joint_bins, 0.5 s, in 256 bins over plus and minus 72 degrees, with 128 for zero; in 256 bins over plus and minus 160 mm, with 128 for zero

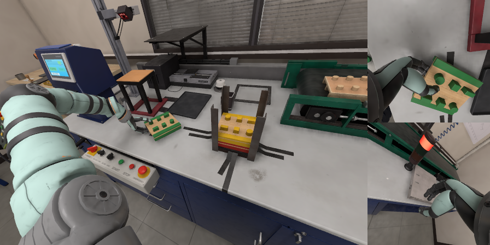R joints 57 114 -31 102 118 -79 55, 490 -477 284, 0 0 -100, 97 -26 0, 27, tips 12 20 104, 20 59 106, 6 59 106. L joints 48 113 -86 80 -27 51 -101, 399 631 42, 80 -43 -42, 38 -19 91, 34, tips 13 -18 104, 20 -66 105, 5 -62 106. Torso joints 175. Base. Head 44 31. Camera 170 64 500, 48 60 -64, 68 -72 -15

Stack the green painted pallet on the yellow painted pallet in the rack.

128 128 128 128 128 128 128 84 128 128 128 128 128 128 128 128 128 124 125 115 122 177 140 78 92 128 125 128 128 128 128 128 125 128 128 128 128 128 128 128
